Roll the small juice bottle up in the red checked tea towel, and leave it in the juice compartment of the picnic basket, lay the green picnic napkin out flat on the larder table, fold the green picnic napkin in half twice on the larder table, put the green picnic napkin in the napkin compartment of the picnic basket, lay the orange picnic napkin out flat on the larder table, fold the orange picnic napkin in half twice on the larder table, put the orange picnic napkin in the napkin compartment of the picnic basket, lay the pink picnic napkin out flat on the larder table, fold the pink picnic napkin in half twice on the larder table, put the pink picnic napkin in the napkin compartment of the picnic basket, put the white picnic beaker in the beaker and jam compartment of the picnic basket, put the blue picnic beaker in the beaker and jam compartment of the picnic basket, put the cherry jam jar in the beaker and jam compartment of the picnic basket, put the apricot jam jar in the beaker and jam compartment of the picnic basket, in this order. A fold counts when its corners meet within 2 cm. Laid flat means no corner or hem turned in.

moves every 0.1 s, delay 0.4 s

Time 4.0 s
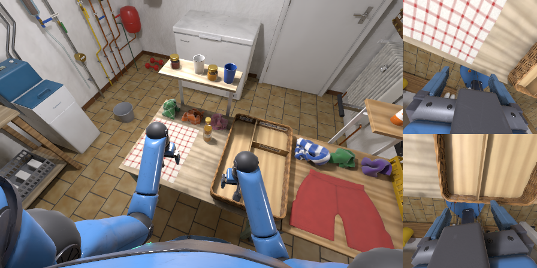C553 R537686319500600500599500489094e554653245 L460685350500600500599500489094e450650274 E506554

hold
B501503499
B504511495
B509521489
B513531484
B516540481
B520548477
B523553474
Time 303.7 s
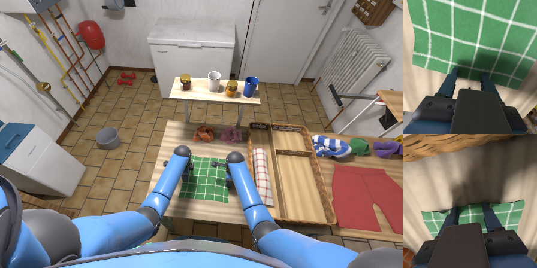C553 R537728343500600500488500401056e550649267 L480728352500600500489500401056e455649279 E506554

L500503500
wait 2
R500504500500500500493 L500503500500500500493
hold
L500504500
R500503500500500500504 L500504500500500500493
R500503500500500500493
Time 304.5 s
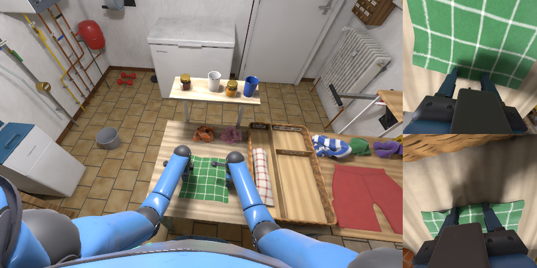C553 R537728343500600500488500401056e550649267 L480727352500600500489500401056e455649278 E506554

L500503500500500500493
R500504500500500500493
R500504500500500500504 L500503500500500500493
R500503499500500500493
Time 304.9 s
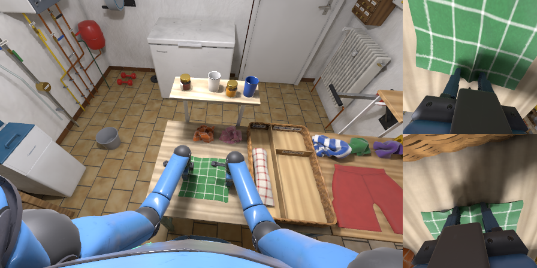C553 R537728343500600500488500401049e550649267 L480727352500600500489500401042e455649279 E506554

L500504500500500500493
R500504500500500500493
L500503500500500500493
R501504500500500500493
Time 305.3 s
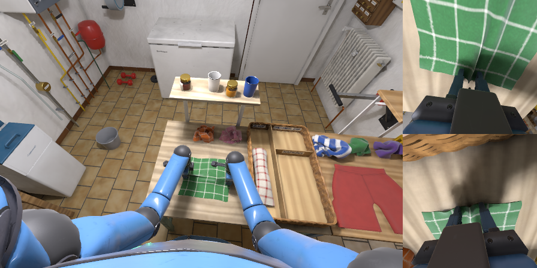C553 R537728343500600500489500401042e550649267 L480727352500600500489500401029e455649278 E506554

L500504501500500500494
R500503500500500500493
L500504500500500500497
R501504500500500500493 L499503500
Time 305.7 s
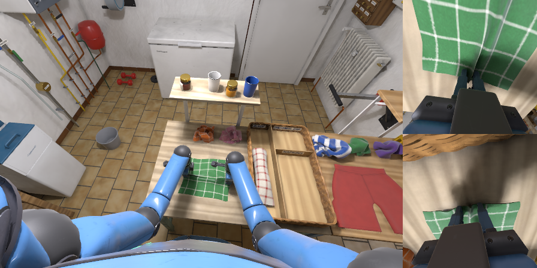C553 R537728343500600500489500401035e550649267 L480727352500600500489500401016e455649278 E506554

L499503500500500500497
R500504500500500500494
L500504500
R501504500500500500497
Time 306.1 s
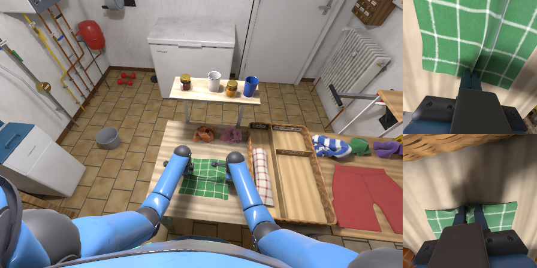C553 R537728343499600500489500401022e550649267 L480727352500600500489500401005e455649278 E506554

hold
R500503500499500500497 L500504500499500500504
hold
R500504500
